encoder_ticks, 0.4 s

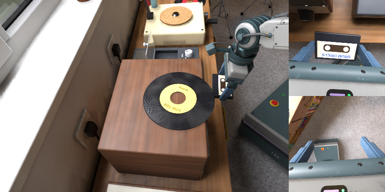R joints 48 0 67 0 -115 0, 725 -239 364, 0 0 -100, 0 -100 0, 110. L joints -34 48 98 35 -55 53, 273 547 69, 13 11 -98, 66 -75 0, 99. Torso joints 916. Camera 60 955 598, 54 -28 -80, -60 -79 -14
2596,2049,2814,2048,735,2047,110,1659,2599,3168,2452,1422,2652,99,916

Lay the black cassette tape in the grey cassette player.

2596,2049,2814,2048,735,2048,110,1720,2581,3209,2437,1325,2672,95,916
